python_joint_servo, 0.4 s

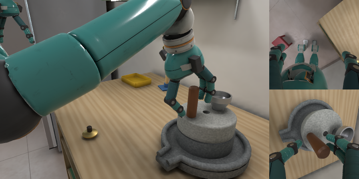R joints -46 52 91 99 -95 91 -163, 103 -742 155, 20 -28 -94, 55 -76 34, 54, tips 0 -36 146, 12 35 147, -12 35 147. L joints 140 32 -60 94 -66 106 10, 365 -74 271, 0 0 -100, 0 -100 0, 126, tips 0 75 145, 12 -74 147, -12 -74 147. Torso joints 353. Base. Camera -316 -671 357, 91 15 -38, 16 -99 -2
right.servo_j([-0.810, 0.906, 1.586, 1.727, -1.659, 1.597, -2.838])
right.gripper.move(0.054)
right.move_thumb(0.000, -0.036, 0.146)
right.move_index(0.012, 0.035, 0.147)
right.move_middle(-0.012, 0.035, 0.147)
left.servo_j([2.445, 0.550, -1.055, 1.639, -1.144, 1.848, 0.178])
left.gripper.move(0.126)
left.move_thumb(0.000, 0.075, 0.145)
left.move_index(0.012, -0.074, 0.147)
left.move_middle(-0.012, -0.074, 0.147)
torso.move(0.353)
base.move(0.000, 0.000, 0.000)

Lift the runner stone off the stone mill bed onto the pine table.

right.servo_j([-0.810, 0.911, 1.580, 1.740, -1.666, 1.595, -2.802])
right.gripper.move(0.029)
right.move_thumb(0.000, -0.022, 0.146)
right.move_index(0.012, 0.021, 0.147)
right.move_middle(-0.012, 0.021, 0.147)
